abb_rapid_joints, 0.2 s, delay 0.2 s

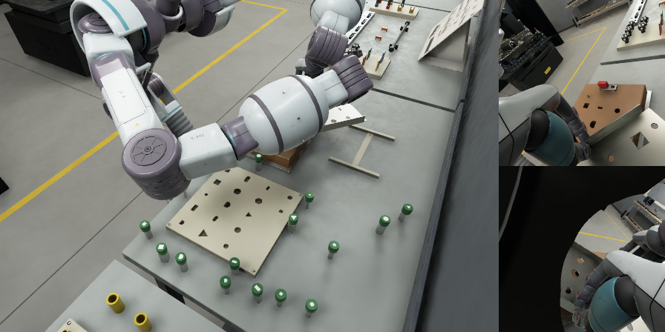R joints 111 31 -72 96 118 -95 -74, 631 -10 974, 0 -1 -100, -79 61 0, 0, tips 23 50 151, 31 66 153, 6 68 154. L joints 149 34 -120 115 -55 99 32, 546 156 971, 1 0 -100, 79 -61 1, 0, tips 23 -51 152, 30 -68 154, 6 -68 153. Torso joints 373. Base. Camera 925 -699 1567, -41 57 -71, 82 58 0
T_ROB_R: MoveAbsJ [110.7,31.0,-72.3,96.1,118.0,-94.6,-74.2], vmax, fine, tool0;
T_ROB_R: g_MoveTo 0.0;
T_ROB_R: Set_thumb [22.7,50.1,151.5];
T_ROB_R: Set_index [30.8,66.4,153.1];
T_ROB_R: Set_middle [6.3,67.6,153.8];
T_ROB_L: MoveAbsJ [148.8,33.9,-120.3,114.8,-54.8,99.3,32.3], vmax, fine, tool0;
T_ROB_L: g_MoveTo 0.0;
T_ROB_L: Set_thumb [22.5,-51.2,151.5];
T_ROB_L: Set_index [30.0,-68.0,153.6];
T_ROB_L: Set_middle [6.3,-68.2,152.9];
Set_torso [372.8];
Set_base [0.0,0.0,0.0];

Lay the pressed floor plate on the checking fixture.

T_ROB_R: MoveAbsJ [111.4,23.1,-73.3,92.7,118.4,-102.4,-84.4], vmax, fine, tool0;
T_ROB_R: Set_thumb [24.3,70.9,142.6];
T_ROB_R: Set_index [29.6,53.5,147.4];
T_ROB_R: Set_middle [6.6,60.3,150.2];
T_ROB_L: MoveAbsJ [149.5,40.3,-120.3,121.6,-48.6,93.1,48.8], vmax, fine, tool0;
T_ROB_L: Set_thumb [23.6,-68.7,144.3];
T_ROB_L: Set_index [29.2,-53.2,147.5];
T_ROB_L: Set_middle [6.6,-62.4,150.0];
Set_base [0.0,-0.1,0.0];
